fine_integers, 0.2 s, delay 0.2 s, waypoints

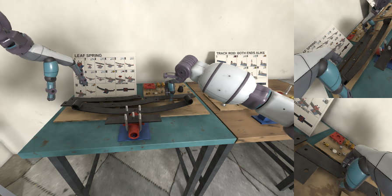R 893 -195 32, 0 0 -100, 100 8 0, 39, tips 22 28 153, 29 87 154, 5 87 155. L 699 275 203, 0 0 -100, -91 41 0, 119, tips 21 14 152, 30 -130 154, 6 -130 154. Base. Head -4 31. Camera 268 -6 402, 85 -6 -52, -7 -100 0
89307,-19533,3247,-21243,-23119,0,3867,2156,2788,15313,2908,8671,15444,548,8718,15458,69867,27544,20321,-17016,26404,16,11900,2140,1351,15194,2991,-12961,15359,580,-13012,15448,0,0,0,-695,5417

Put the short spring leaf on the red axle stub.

89267,-19639,3968,-21972,-22405,-17,2396,2432,5836,14419,2897,6699,14872,601,7551,15075,69810,27568,20359,-17014,26402,8,11900,2140,1351,15194,2991,-12960,15360,580,-13012,15448,0,30,-5,-691,5419
